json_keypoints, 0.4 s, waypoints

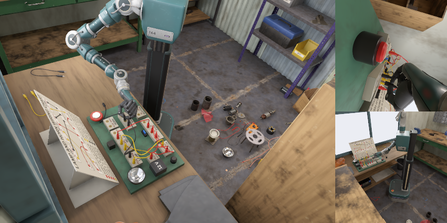R 473 -49 857, 92 -13 -38, 19 97 13, 0, tips 18 35 106, 19 56 108, 7 45 63, -10 43 56, -22 42 51. Base. Camera 1211 182 1791, -67 -3 -74, -19 97 14
{"arm": {"points": [362.5, -34.3, 901.9, 470.7, -59.4, 855.4, 474.5, -39.5, 858.0], "thumb": [18.5, 35.2, 106.4], "index": [18.6, 56.0, 107.8], "middle": [6.6, 45.2, 62.7], "ring": [-9.8, 42.8, 55.7], "little": [-21.7, 41.6, 50.7]}, "base": [0.0, 0.0, 0.000]}

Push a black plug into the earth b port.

{"arm": {"points": [364.9, -34.3, 899.5, 473.2, -59.2, 853.1, 476.9, -39.8, 855.6], "thumb": [18.7, 39.6, 104.4], "index": [19.4, 51.0, 104.9], "middle": [6.6, 44.4, 63.5], "ring": [-9.9, 42.9, 55.4], "little": [-21.4, 41.7, 50.7]}, "base": [0.1, 0.0, 0.000]}
